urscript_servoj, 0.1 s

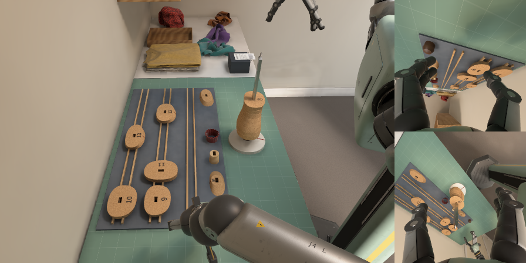R joints 166 35 -123 119 -81 60 -8, 368 -199 1254, -2 0 -100, -98 22 1, 126, tips 0 -76 145, 23 74 147, 0 74 147, -23 103 129. L joints 119 95 -127 113 -55 13 -31, 462 402 922, 33 -44 -83, 79 62 -1, 93, tips 0 57 145, 23 -54 147, 0 -54 147, -23 -100 132. Torso joints 725. Base. Camera 307 748 1575, 29 -69 -67, -92 -38 0
servoj([2.9000, 0.6190, -2.1553, 2.0741, -1.4151, 1.0396, -0.1422]) # right
rq_move(0) # right
set_thumb([0.000, -0.076, 0.145]) # right
set_index([0.023, 0.074, 0.147]) # right
set_middle([0.000, 0.074, 0.147]) # right
set_ring([-0.023, 0.103, 0.129]) # right
servoj([2.0729, 1.6498, -2.2154, 1.9703, -0.9628, 0.2325, -0.5366]) # left
rq_move(66) # left
set_thumb([0.000, 0.057, 0.145]) # left
set_index([0.023, -0.054, 0.147]) # left
set_middle([0.000, -0.054, 0.147]) # left
set_ring([-0.023, -0.100, 0.132]) # left
set_torso([0.725])
set_base([0.000, 0.000, 0.0000])

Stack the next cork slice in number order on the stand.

servoj([2.9010, 0.6203, -2.1565, 2.0751, -1.4161, 1.0394, -0.1444]) # right
set_index([0.023, 0.073, 0.147]) # right
set_ring([-0.023, 0.102, 0.129]) # right
servoj([2.0735, 1.6512, -2.2147, 1.9733, -0.9636, 0.2298, -0.5347]) # left
set_thumb([0.000, 0.057, 0.144]) # left
set_index([0.023, -0.055, 0.147]) # left
set_middle([0.000, -0.055, 0.147]) # left
set_ring([-0.023, -0.104, 0.127]) # left
set_base([0.016, 0.035, -0.0867])
